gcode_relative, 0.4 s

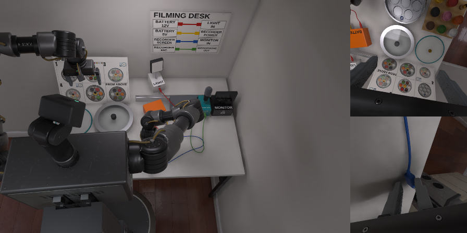R 203 -245 26, -59 6 -80, -74 -42 52, 23. L 457 10 475, 0 0 -100, 0 100 0, 110. Base. Camera -247 -240 1381, 49 -12 -87, -11 -99 8

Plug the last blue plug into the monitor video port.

T1 G91 G1 X-8.3 Y-4.2 Z-2.9 A0.0 B0.0 C0.0 S22.8
